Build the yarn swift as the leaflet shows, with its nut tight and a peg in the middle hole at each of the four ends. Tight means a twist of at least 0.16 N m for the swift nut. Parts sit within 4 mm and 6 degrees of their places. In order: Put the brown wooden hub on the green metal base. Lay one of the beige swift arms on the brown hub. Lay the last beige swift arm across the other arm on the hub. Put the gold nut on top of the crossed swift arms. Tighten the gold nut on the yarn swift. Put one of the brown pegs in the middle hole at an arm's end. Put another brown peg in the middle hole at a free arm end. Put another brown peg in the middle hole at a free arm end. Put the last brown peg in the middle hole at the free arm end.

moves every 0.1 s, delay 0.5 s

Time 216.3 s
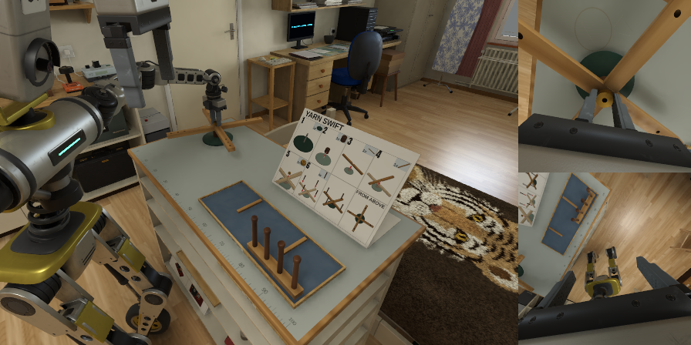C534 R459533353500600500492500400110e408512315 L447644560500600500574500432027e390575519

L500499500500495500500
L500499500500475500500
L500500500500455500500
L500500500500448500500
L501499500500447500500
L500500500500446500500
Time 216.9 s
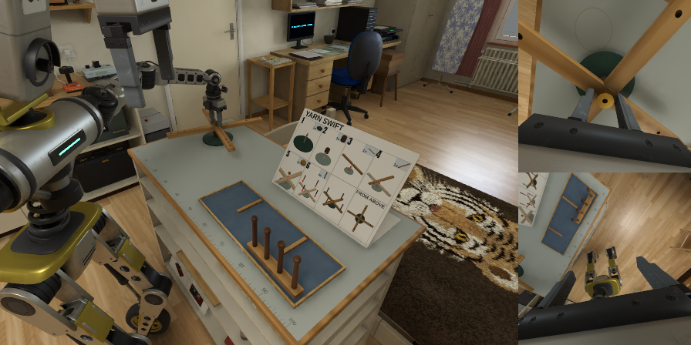C534 R459533353500600500492500400110e408512315 L447644561500600500574500433039e390575519

L500501499500446500500
L500500500500447500500
L500499500500447500500
L500500500500446500500
L500500500500446500500
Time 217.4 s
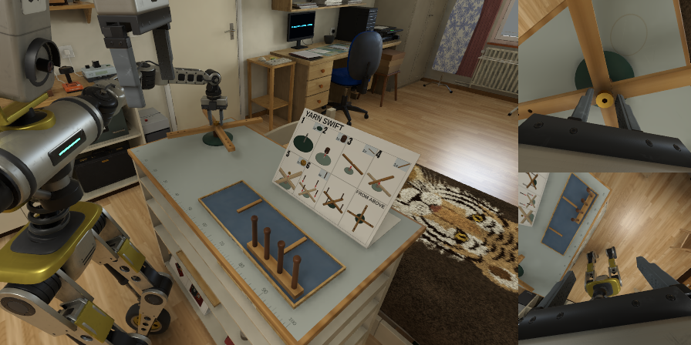C534 R459533353500600500492500400110e408512315 L448644561500600500599500513039e391575519

L500500500500447500500
L500500500501447500500
L500500500501446500500
L500500500500446500500
L500500500500446500500
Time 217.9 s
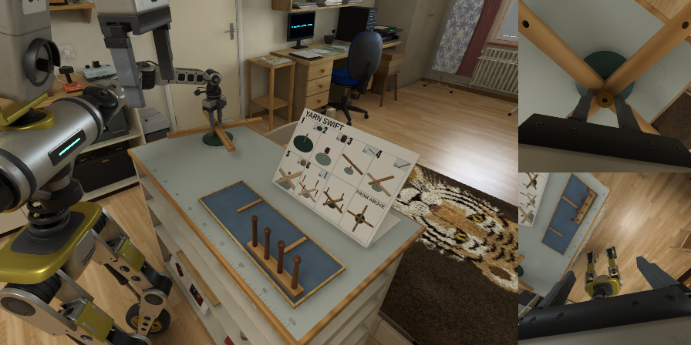C534 R459533354500600500492500400110e408512315 L447644560500600500540500592039e391575519

L500500500500447500500
L500500500500447500500
L500500500500446500500
L500500500500446500500
L501500500500447500500
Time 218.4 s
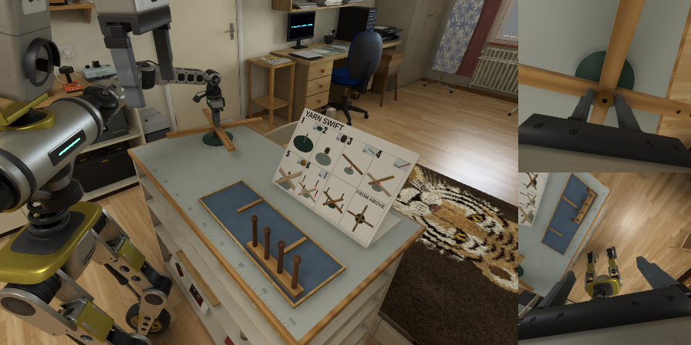C534 R459533353500600500492500400110e408512315 L447644560500600500442500581039e391574519

L500500500500447500500
L500500500500446500500
L500500500500446500500
L500500500500447500500
L500500500500447500500
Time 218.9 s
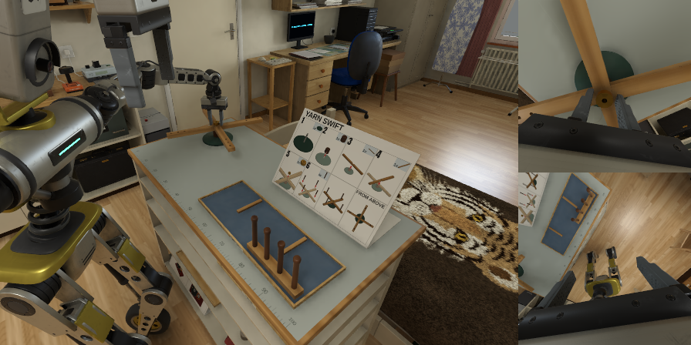C534 R459533354500600500492500400110e408512315 L447644560500600500400500492039e391574519

L499500500500446500500
L499500500500446500500
L500500500500452500500
L500500500500472500500
L500500500500491500500
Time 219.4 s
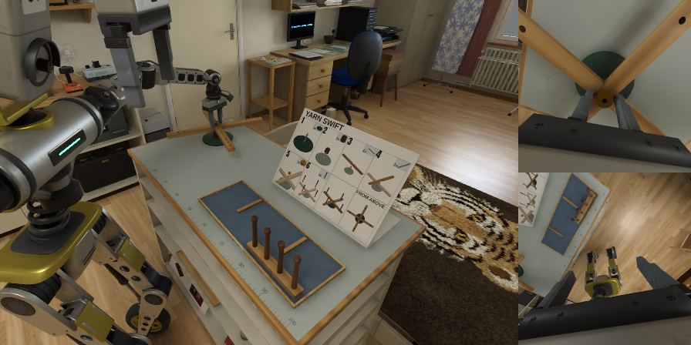C534 R459533354500600500492500400110e408512315 L448644561500600500455500411039e391574519

hold
L500500500500500500461
hold
hold
hold
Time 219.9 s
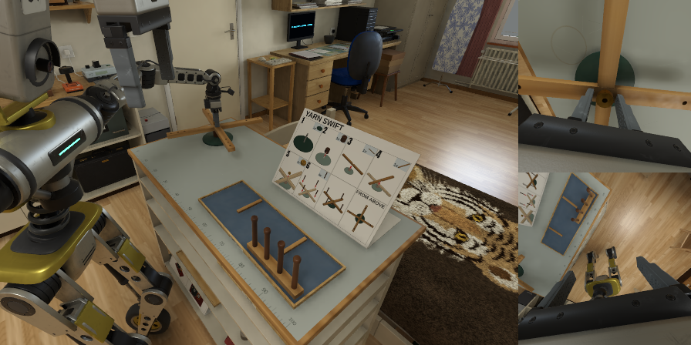C534 R459533354500600500492500400110e408512315 L447644560500600500530500404039e390574519

L500500500500505500500
L500500500500525500500
L500500500500545500500
L500500500500552500500
L500500500500553500500
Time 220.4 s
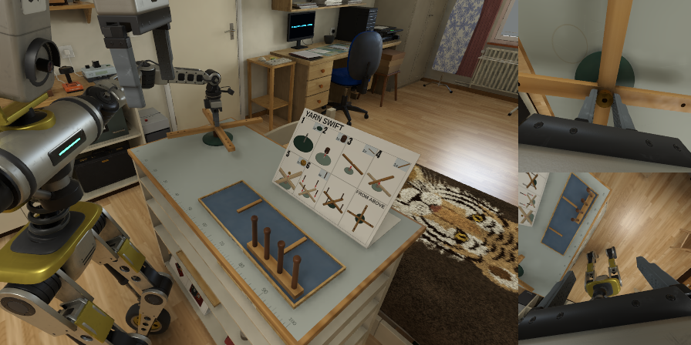C534 R459533353500600500492500400110e408512315 L447644560500600500530500405027e390574519

L500500500500554500500
L500500500500554500500
L500500500500554500500
L500500500500554500500
L500501500500554500500
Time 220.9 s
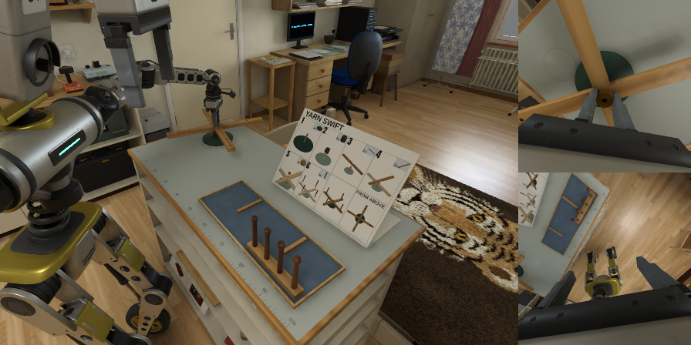C534 R459533354500600500492500400110e408512315 L447644560500600500464500407027e390574519

L500501499500553500500
L500501499500553500500
L500501500500554500500
L500501500500554500500
L500500500500554500500e500502501
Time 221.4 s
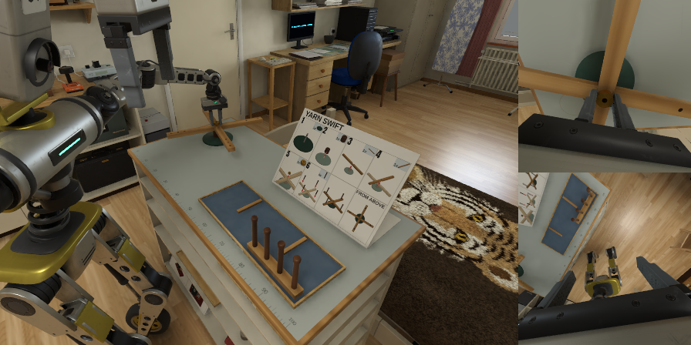C534 R459533354500600500492500400110e408512315 L447644561500600500401500483027e391574519

L500500500500554500500e500502501
L500500500500554500500e499501500
L500501500500554500500e500500501
L500501500500553500500e500500501
L500501500500553500500e500500501
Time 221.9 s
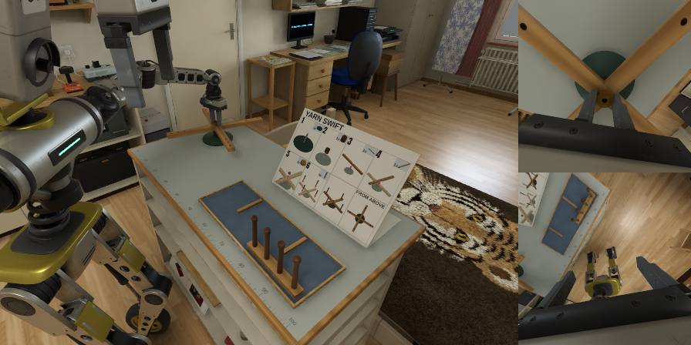C534 R459533353500600500492500400110e408513315 L448644561500600500434500575027e391574519

L500501500500554500500e499501500
L500501500500554500500e499501500
L500501500500554500500e499500500
L500501500500554500500
L500500501500554500500
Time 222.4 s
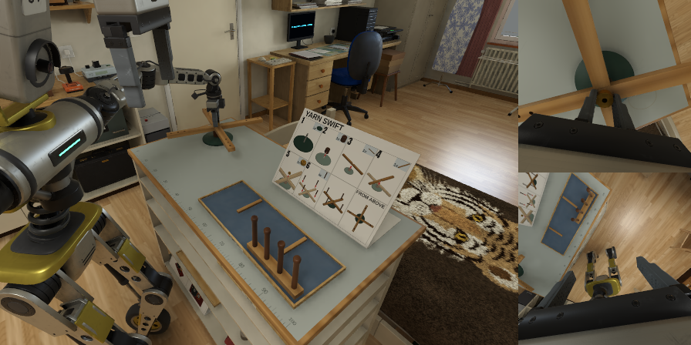C534 R459533353500600500492500400110e408513315 L448644560500600500530500595027e391575519

L500500501500553500500
L500500500500553500500
L500501500500554500500
L500501500500549500500
L500501500500529500500
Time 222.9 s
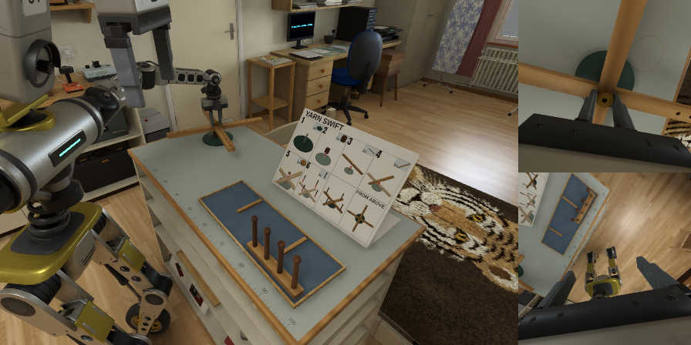C534 R459533353500600500492500400110e408513315 L448644560500600500597500522027e391575519

hold
hold
L500501500500500500515
L500501500500500500512
hold
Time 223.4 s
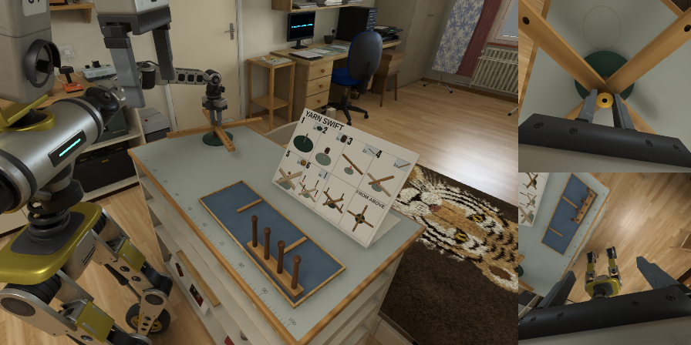C534 R459533353500600500492500400110e408513315 L447644560500600500575500434027e391575519

L500499500500486500500
L500499500500463500500
L500499500500450500500
L500500500500447500500
L500500500500446500500
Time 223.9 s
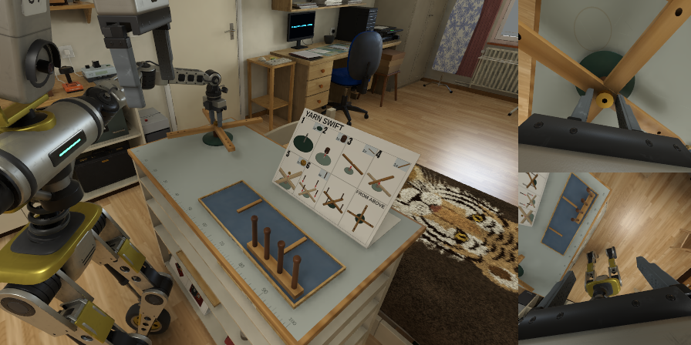C534 R459533354500600500492500400110e408513315 L447644560500600500573500432039e391575519

L500501500500446500500
L500501500500447500500
L500500500500447500500
L500500500500446500500
L500500500501446500500
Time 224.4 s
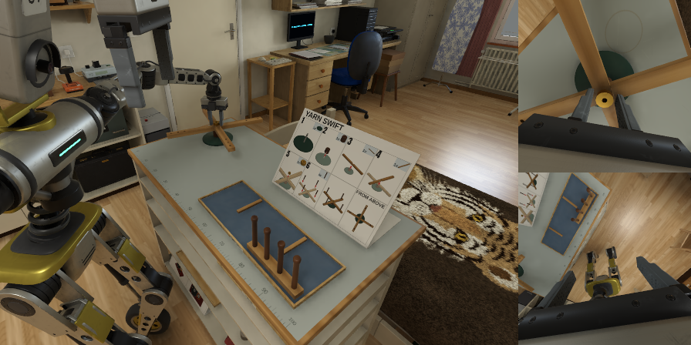C534 R459533353500600500492500400110e408513315 L447644560500600500600500503039e391575519

L501500500501447500500
L500500500500447500500
L500500500500446500500
L500500500500446500500
L500500500500447500500
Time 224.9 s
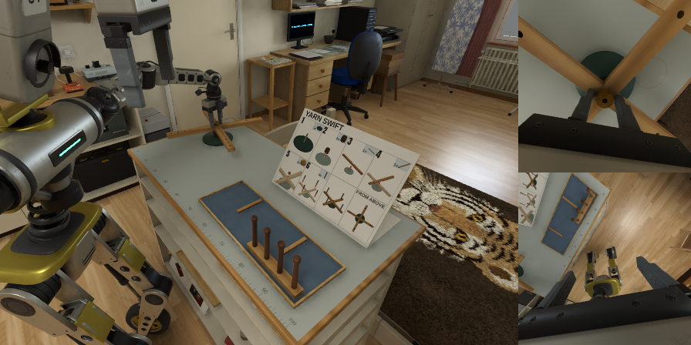C534 R459533354500600500492500400110e408513315 L447644560500600500549500587039e391575519

L500500500500447500500
L500500500500446500500
L500499500501446500500
L500499500501447500500
L500500500500447500500
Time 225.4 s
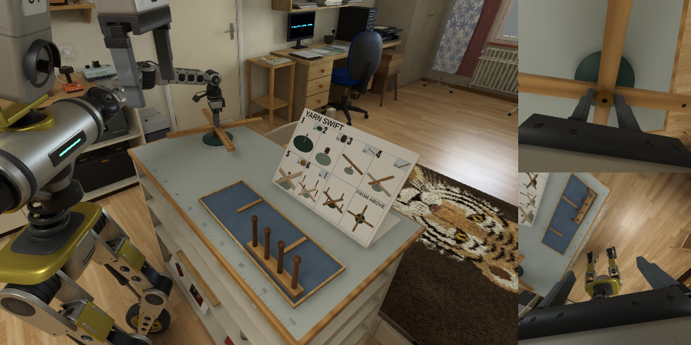C534 R459533354500600500492500400110e408513315 L448644560500600500451500587039e391575519

L500500500500446500500
L500500500500446500500
L500500500500447500500
L500500500500447500500
L500500500500446500500
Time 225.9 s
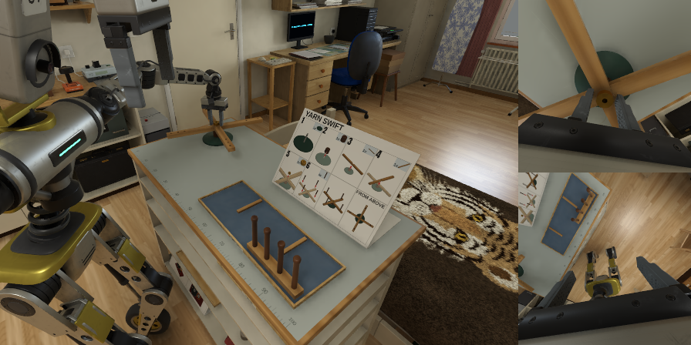C534 R459533353500600500492500400110e408513315 L448644560500600500400500503039e391574519

L500500500500446500500
L500500500500446500500
L500500500500447500500
L500500500500461500500
L500500500500483500500
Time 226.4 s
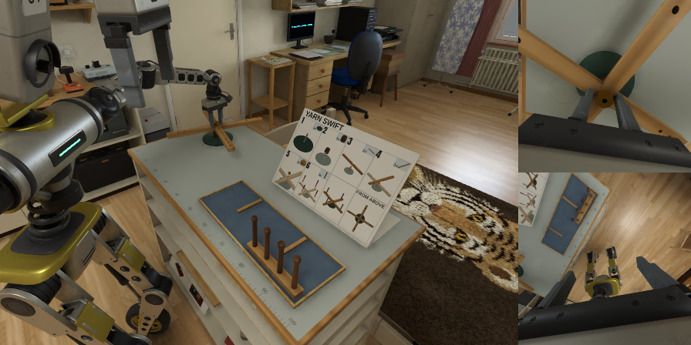C534 R459533354500600500492500400110e408513315 L448644560500600500446500416039e391574519

L500500500500496500500
L500500500500500500461
hold
hold
hold
